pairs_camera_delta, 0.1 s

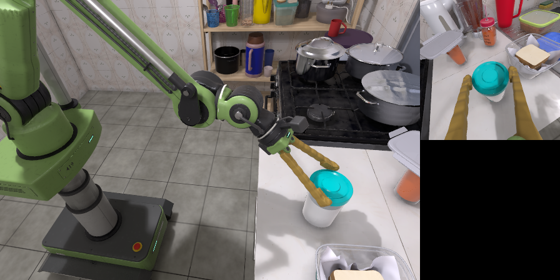R 263 96 544, 75 66 9, -47 62 -62, 89. Camera 594, -7 -72 -69

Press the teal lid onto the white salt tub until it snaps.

position x=+1 y=+4 z=+4 grip=-13
